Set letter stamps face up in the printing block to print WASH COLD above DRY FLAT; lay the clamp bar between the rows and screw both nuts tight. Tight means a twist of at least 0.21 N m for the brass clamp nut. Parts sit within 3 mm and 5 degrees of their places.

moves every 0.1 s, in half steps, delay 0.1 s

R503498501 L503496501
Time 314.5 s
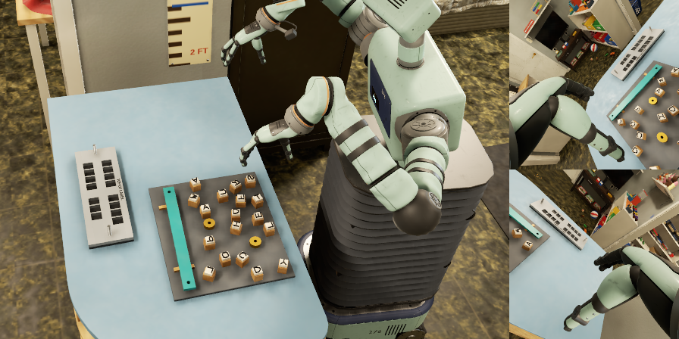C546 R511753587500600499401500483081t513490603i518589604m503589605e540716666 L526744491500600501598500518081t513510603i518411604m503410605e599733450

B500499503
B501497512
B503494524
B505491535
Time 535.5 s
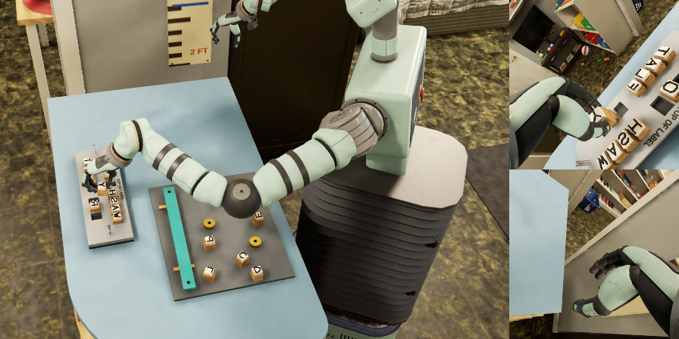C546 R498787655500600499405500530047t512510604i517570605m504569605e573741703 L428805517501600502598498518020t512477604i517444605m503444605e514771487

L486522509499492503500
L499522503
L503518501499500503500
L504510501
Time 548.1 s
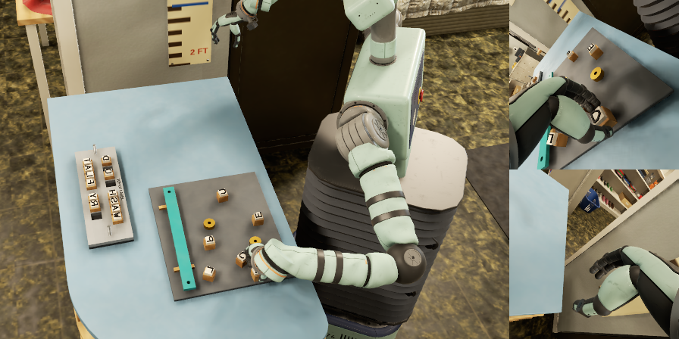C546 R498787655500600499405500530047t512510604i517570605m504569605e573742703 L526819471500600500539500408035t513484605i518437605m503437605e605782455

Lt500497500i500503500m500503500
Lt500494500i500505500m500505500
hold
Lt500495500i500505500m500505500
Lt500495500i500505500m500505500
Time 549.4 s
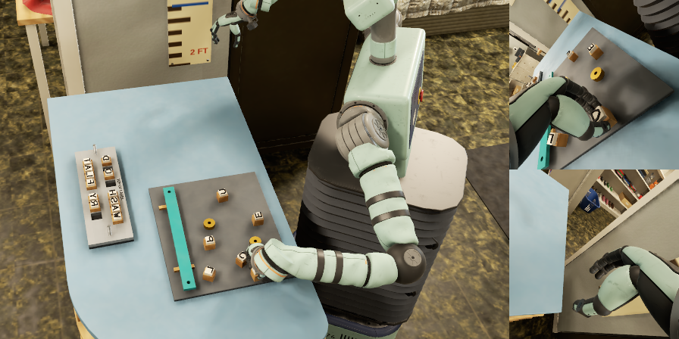C546 R498787655500600499405500530047t512510604i517570605m504569605e573742703 L526819471500600500539500408021t513477604i518444605m503443605e605782455

L503482501
L503466501e496484493
L503450503
L497438505499498498500
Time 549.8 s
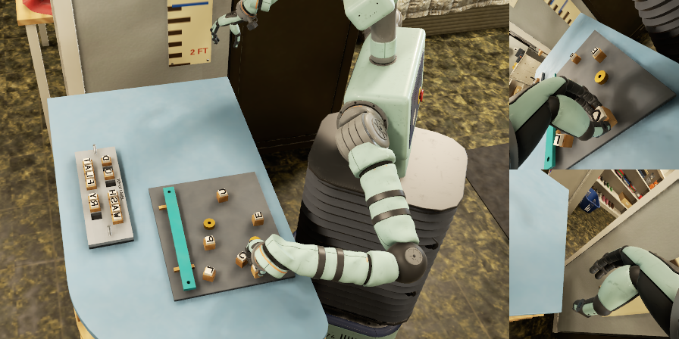C546 R498787655500600499405500530047t512510604i517570605m504569605e573742703 L526815471500600500539500408021t513477604i518444605m503444605e605780454

L473448513500488500500
L446464521500478500500
L431482526502472499500
L427494527501468502500e445508492
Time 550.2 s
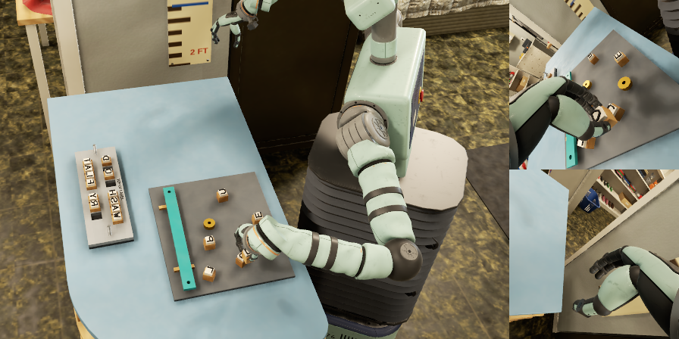C546 R498787655500600499405500530047t512510604i517570605m504569605e573742703 L518805474501600500549499413021t513477604i518444605m503444605e600773451

L425498528501466502500
L423498529501466502500
L423496529499468503500
L424496531499468503500
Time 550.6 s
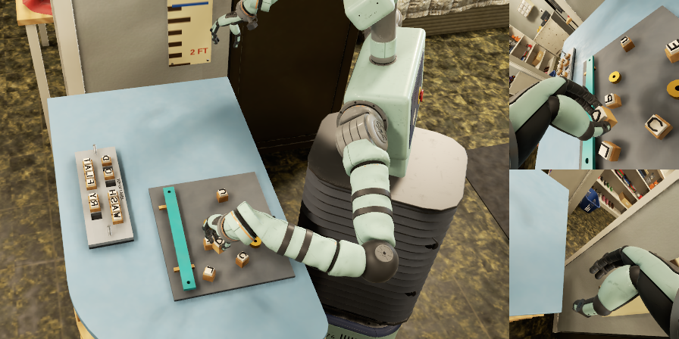C546 R498787655500600499405500530047t512510604i517570605m504569605e573742703 L501805480501600500569499428021t513477604i518444605m503444605e587773449

L422498531501466502500
L421500529501466502500e430484503
L423498529499466503500
L423496529499468503500
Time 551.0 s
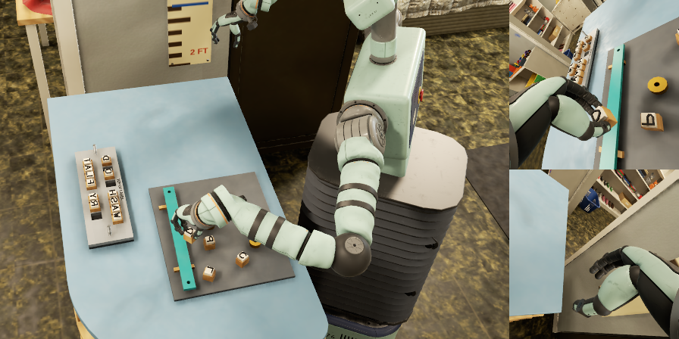C546 R498787655500600499405500530047t512510604i517570605m504569605e573742703 L483806486502600501585499448021t513477604i518444605m503444605e572769448

L424494531499468504500
L426494530501466504500
L426496530501466502500
L425496528499466503500
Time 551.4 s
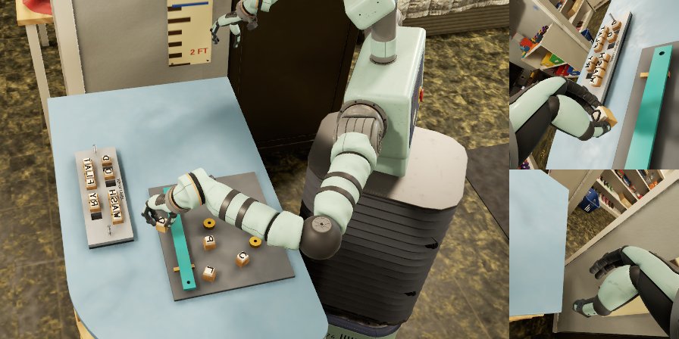C546 R498787655500600499405500530047t512510604i517570605m504569605e573742703 L466806493502600501596499471020t513477604i518444605m503444605e555759451

L424494526499468504500
L423496529499468504500
L424498531499468503500
L424496532499468503500
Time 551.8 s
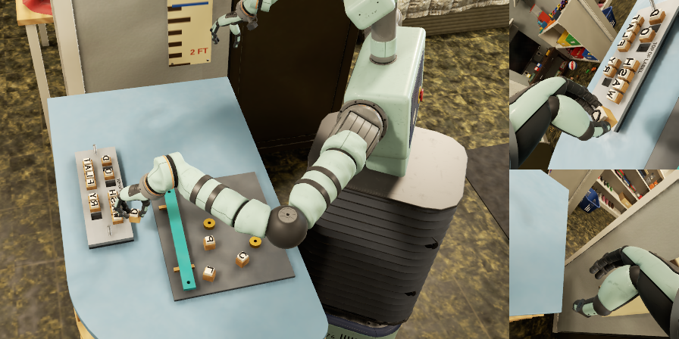C546 R498787655500600499405500530047t512510604i517570605m504569605e573742703 L448806499501600501600499495020t513477604i518444605m503444605e538762459

L422496531499466503500
L424496531499468503500
L429498529499470503500
L441504525499474503500
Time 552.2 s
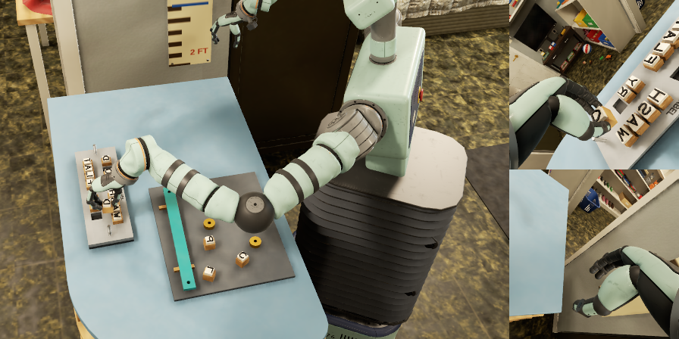C546 R498788655500600499405500530047t512510604i517570605m504569605e573742703 L431806505501600501598499520020t513477604i518444605m503444605e522770474

L466512519499484503500
L488520510
L499520504499498503500
L503514501t501479493m501507497
